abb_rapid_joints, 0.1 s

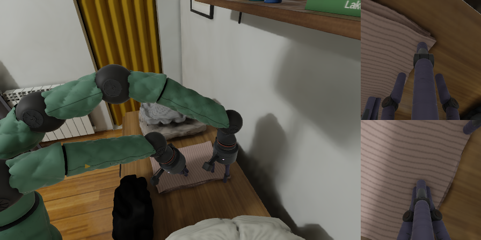R joints -63 95 0 33 -10 43 -33, 380 568 37, 17 42 -89, 96 13 25, 3. L joints 41 41 9 58 -18 59 68, 507 632 49, 0 0 -100, 98 20 0, 57. Torso joints 201. Camera 632 164 645, -44 67 -59, 85 53 -3
T_ROB_R: MoveAbsJ [-62.8,94.8,-0.1,33.4,-9.7,42.8,-32.9], vmax, fine, tool0;
T_ROB_R: g_MoveTo 2.8;
T_ROB_L: MoveAbsJ [41.3,41.3,8.8,58.4,-17.8,59.0,67.9], vmax, fine, tool0;
T_ROB_L: g_MoveTo 57.0;
Set_torso [201.5];

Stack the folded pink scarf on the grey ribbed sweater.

T_ROB_R: MoveAbsJ [-62.8,92.3,-1.1,35.2,-7.3,52.7,-37.1], vmax, fine, tool0;
T_ROB_R: g_MoveTo 35.1;
T_ROB_L: MoveAbsJ [41.6,39.7,9.4,59.9,-19.9,58.8,71.3], vmax, fine, tool0;
T_ROB_L: g_MoveTo 60.0;
